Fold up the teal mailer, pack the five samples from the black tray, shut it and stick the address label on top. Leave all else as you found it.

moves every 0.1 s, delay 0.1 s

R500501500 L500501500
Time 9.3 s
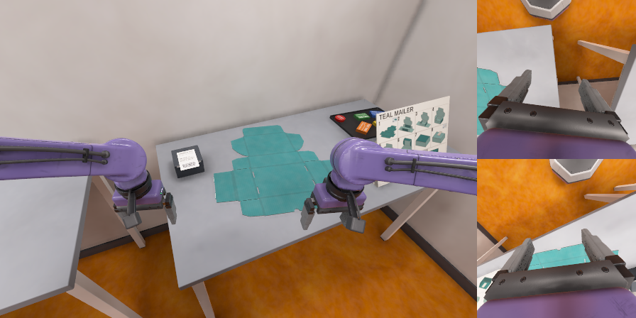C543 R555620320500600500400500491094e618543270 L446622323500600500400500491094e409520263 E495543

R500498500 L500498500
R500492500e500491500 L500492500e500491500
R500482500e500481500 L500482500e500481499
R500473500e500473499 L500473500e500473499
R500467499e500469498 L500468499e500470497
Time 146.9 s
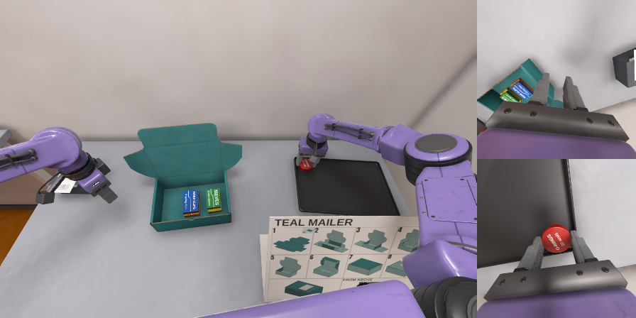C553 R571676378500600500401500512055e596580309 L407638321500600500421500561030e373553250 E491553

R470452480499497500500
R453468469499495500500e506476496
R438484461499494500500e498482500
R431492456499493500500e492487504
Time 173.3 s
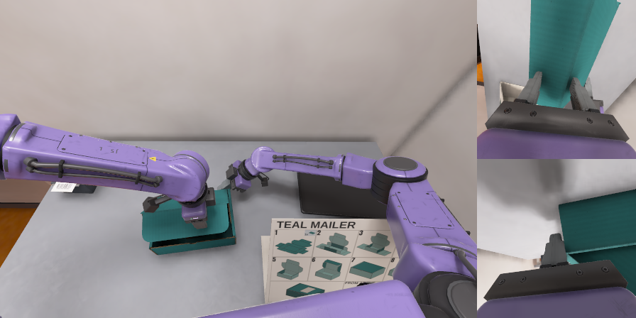C553 R484671344434574491514500401000e587598309 L476637306499600509486491599056e407540283 E491553

L500531498523500503500e531499514
R500501499 L500529502526500504500e537504518
L499526504527500504500
L500525504527501504500
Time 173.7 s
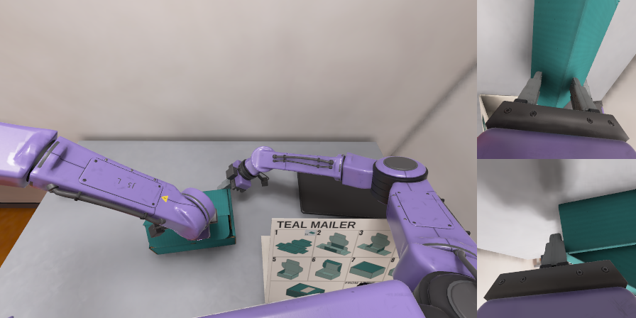C553 R484671344434574491514500401000e587598309 L476647305495595532487467594056e416540287 E491553

L501524501524501502500
L502521497513501501500
L502518495500500499500
L501515494486499498500
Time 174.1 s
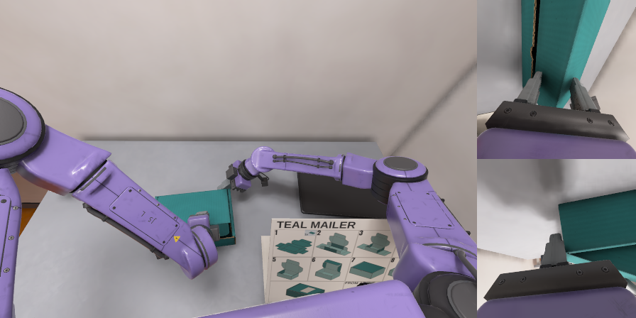C553 R484671344434574491514500401000e587598309 L475654305492583556489444582057e429545293 E491553

L501513494478499497500
L501512494473500496500e469500493
L501511494471500495500e469503493
L502512495470500495500e471510496
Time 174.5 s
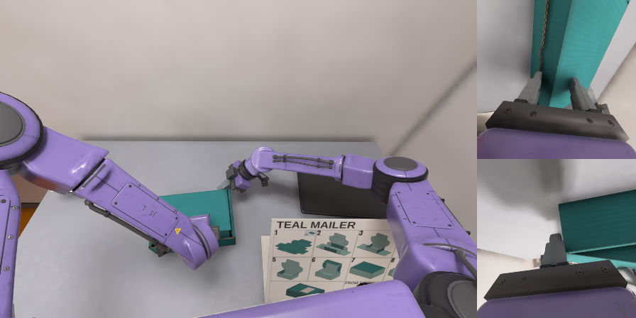C553 R484671343434574491514500401000e587598309 L476658303494591540488459591056e425546292 E491553

L502512496471500495500
L502513497475500496500
L501513498482500496500
L501511499489500498500
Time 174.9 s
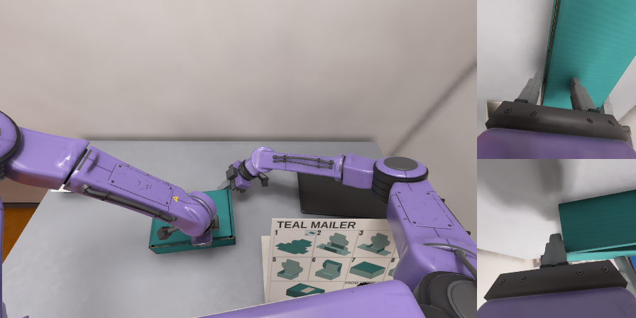C553 R484671343434574491514500401000e587598309 L476661302498600510487490599056e417549292 E491553

hold
hold
hold
hold
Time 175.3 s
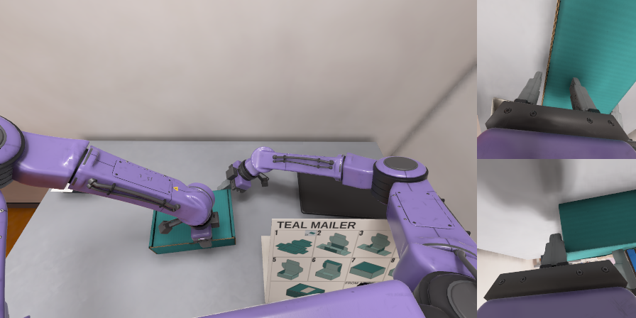C553 R484671343434574491514500401000e587598309 L476664301500600500487500599056e415553292 E491553

R500500505 L498489500500499499500
R501496508 L493476502500498499500
R507486511 L476467507500495496500
R513474509e514488499 L457467513500491494500e443485463
